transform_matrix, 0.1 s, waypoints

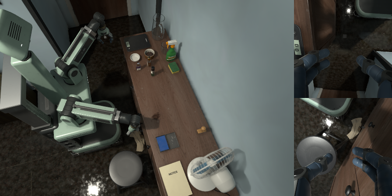R 403 -341 737, -13 6 -99, 86 50 -8, 37, tips 0 -28 145, 12 26 146, -12 26 146. L 375 399 939, 3 2 -100, -100 -1 -3, 51, tips 0 35 145, 12 -33 146, -12 -34 146. Camera 397 -777 2134, 12 43 -89, 96 -27 0
right matrix: -0.493 0.860 -0.130 0.403 0.862 0.503 0.060 -0.341 0.117 -0.082 -0.990 0.737; gripper: 0.037; thumb: 0.000 -0.028 0.145; index: 0.012 0.026 0.146; middle: -0.012 0.026 0.146
left matrix: 0.008 -0.999 0.033 0.375 -1.000 -0.008 0.017 0.399 -0.016 -0.033 -0.999 0.939; gripper: 0.051; thumb: 0.000 0.035 0.145; index: 0.012 -0.033 0.146; middle: -0.012 -0.034 0.146

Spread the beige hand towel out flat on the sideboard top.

right matrix: -0.303 0.948 -0.094 0.400 0.951 0.307 0.036 -0.332 0.063 -0.078 -0.995 0.642; thumb: 0.000 -0.027 0.145; middle: -0.012 0.027 0.146
left matrix: 0.009 -0.999 0.033 0.375 -1.000 -0.008 0.017 0.399 -0.017 -0.033 -0.999 0.939; index: 0.012 -0.034 0.146; middle: -0.012 -0.033 0.146
